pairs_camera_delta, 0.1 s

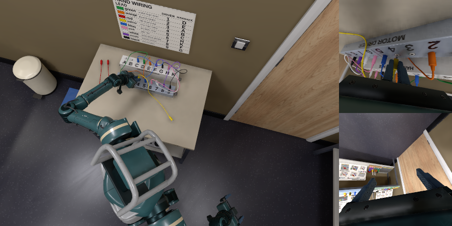R 341 488 1158, 60 -5 80, -47 -83 30, 110. L -205 -222 1436, 52 -18 84, -65 -72 25, 12. Base. Camera 1344, 3 -35 -93

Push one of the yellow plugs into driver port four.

R: position x=+0 y=+0 z=+0 | L: position x=+1 y=-1 z=+3 grip=-12 | base forward=+0 left=+0 turn_left=+0.0
